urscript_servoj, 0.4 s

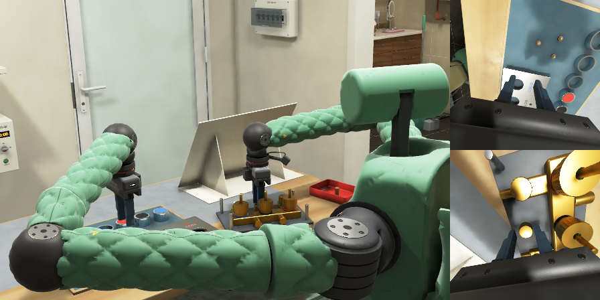R joints 101 64 -97 131 -85 89 -162, 579 -275 40, 0 0 -100, -74 67 0, 37. L joints 98 46 -86 112 99 -97 136, 709 169 123, 0 0 -100, 94 -35 0, 38. Torso joints 516. Camera -335 1214 737, 55 -79 -29, -83 -56 -3
servoj([1.7714, 1.1254, -1.6909, 2.2823, -1.4764, 1.5604, -2.8225]) # right
rq_move(169) # right
servoj([1.7159, 0.8071, -1.4938, 1.9479, 1.7293, -1.6970, 2.3654]) # left
rq_move(167) # left
set_torso([0.516])

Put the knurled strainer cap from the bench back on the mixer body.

servoj([1.7522, 1.1250, -1.6975, 2.2870, -1.4980, 1.5474, -2.8173]) # right
